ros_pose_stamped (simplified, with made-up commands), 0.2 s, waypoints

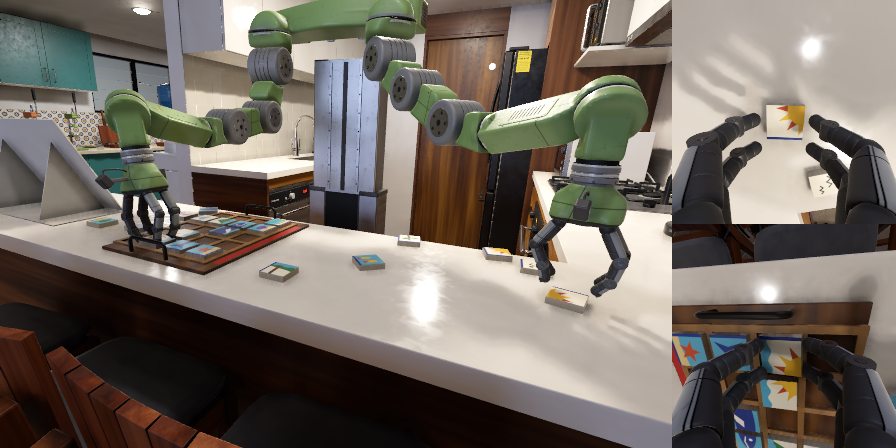R 617 -125 993, 0 16 -99, 0 -99 -16, 42, tips 18 -29 147, 18 28 146, -18 29 147, -18 -29 147. L 478 656 1004, 0 0 -100, -26 -97 0, 53, tips 18 35 146, 18 -34 147, -18 -34 146, -18 35 146. Base. Camera 1122 546 1225, -87 -42 -26, -44 90 2
right_pose: {position: {x: 0.6167, y: -0.1250, z: 0.9931}, orientation: {x: -0.997, y: 0.002, z: 0.001, w: 0.082}}
right_gripper: {position: 0.0415}
right_thumb: {thumb_x: 0.0185, thumb_y: -0.0292, thumb_z: 0.1466}
right_index: {index_x: 0.0184, index_y: 0.0283, index_z: 0.1462}
right_middle: {middle_x: -0.0184, middle_y: 0.0292, middle_z: 0.1467}
right_ring: {ring_x: -0.0184, ring_y: -0.0288, ring_z: 0.1466}
left_pose: {position: {x: 0.4780, y: 0.6561, z: 1.0040}, orientation: {x: -0.991, y: 0.131, z: 0.001, w: 0.000}}
left_gripper: {position: 0.0531}
left_thumb: {thumb_x: 0.0185, thumb_y: 0.0349, thumb_z: 0.1465}
left_index: {index_x: 0.0184, index_y: -0.0342, index_z: 0.1467}
left_middle: {middle_x: -0.0184, middle_y: -0.0341, middle_z: 0.1461}
left_ring: {ring_x: -0.0184, ring_y: 0.0347, ring_z: 0.1464}
base: {forward: 0.0000, left: 0.0000, turn_left: 0.000}

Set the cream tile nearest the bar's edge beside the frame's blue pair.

right_pose: {position: {x: 0.6159, y: -0.1226, z: 0.9918}, orientation: {x: -0.997, y: 0.003, z: 0.000, w: 0.082}}
right_gripper: {position: 0.0419}
right_thumb: {thumb_x: 0.0185, thumb_y: -0.0286, thumb_z: 0.1467}
right_index: {index_x: 0.0184, index_y: 0.0287, index_z: 0.1462}
right_middle: {middle_x: -0.0184, middle_y: 0.0293, middle_z: 0.1467}
right_ring: {ring_x: -0.0184, ring_y: -0.0289, ring_z: 0.1464}
left_pose: {position: {x: 0.4776, y: 0.6557, z: 1.0041}, orientation: {x: -0.991, y: 0.135, z: -0.001, w: 0.000}}
left_gripper: {position: 0.0530}
left_thumb: {thumb_x: 0.0185, thumb_y: 0.0334, thumb_z: 0.1464}
left_index: {index_x: 0.0184, index_y: -0.0329, index_z: 0.1458}
left_middle: {middle_x: -0.0184, middle_y: -0.0339, middle_z: 0.1461}
left_ring: {ring_x: -0.0184, ring_y: 0.0335, ring_z: 0.1464}
base: {forward: -0.0002, left: 0.0003, turn_left: 0.000}
